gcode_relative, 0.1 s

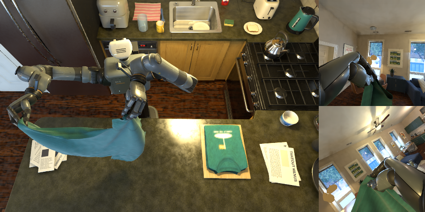R 523 -392 753, 94 30 -14, 33 -91 26, 0, tips 16 41 123, 24 49 125, 6 46 124, -14 43 56. L 554 18 784, 66 -56 -50, -74 -37 -56, 0, tips 9 -41 122, 23 -41 121, 6 -60 125, -13 -50 119. Base. Camera 882 113 1459, -45 5 -89, 14 99 -1

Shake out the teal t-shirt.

T1 G91 G1 X0.5 Y-0.7 Z-0.6 A0.0 B0.0 C-0.2 S0.0
